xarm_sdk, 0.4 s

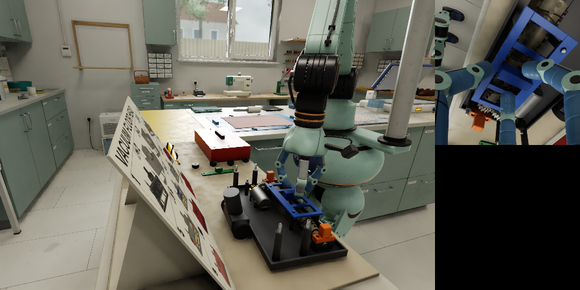R 361 315 89, 0 0 -100, 100 -8 0, 36, tips 0 -26 147, 23 13 146, -22 13 146. Base. Camera 690 705 353, -30 -90 -33, -95 31 2
arm.set_servo_cartesian([360.6, 315.3, 88.9, 179.9, 0.2, 85.6])
arm.set_gripper_position(216)
arm.move_thumb(0.0, -26.2, 146.8)
arm.move_index(22.5, 13.2, 146.2)
arm.move_middle(-22.1, 13.2, 146.3)
base.move(0.0, 0.0, 0.0)

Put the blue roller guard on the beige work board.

arm.set_servo_cartesian([360.6, 314.7, 79.9, 179.8, 0.1, 85.6])
arm.move_thumb(0.0, -25.8, 146.9)
arm.move_index(23.4, 13.3, 146.3)
arm.move_middle(-22.0, 13.2, 146.3)
base.move(-0.1, 0.1, 0.0)
